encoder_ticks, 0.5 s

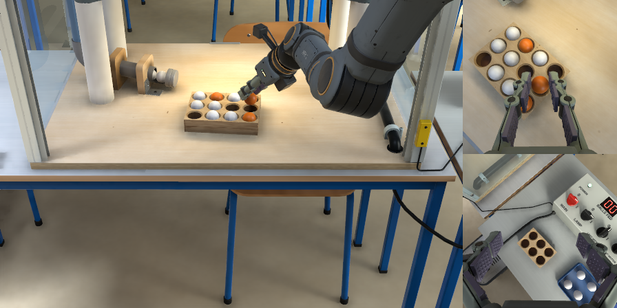R joints 6 28 103 54 -84 142, 520 -233 239, 32 46 -83, 75 -66 -7, 106. L joints 8 17 71 -14 -48 -131, 569 437 82, 51 43 -75, 65 -76 0, 27. Torso joints 870. Camera -640 479 769, 81 0 -58, 0 -100 0
2120,2368,3216,2667,1095,3658,106,2143,2237,2858,1891,1497,556,27,870

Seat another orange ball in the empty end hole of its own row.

2120,2368,3216,2667,1095,3658,106,2166,2223,2775,1863,1557,571,44,870
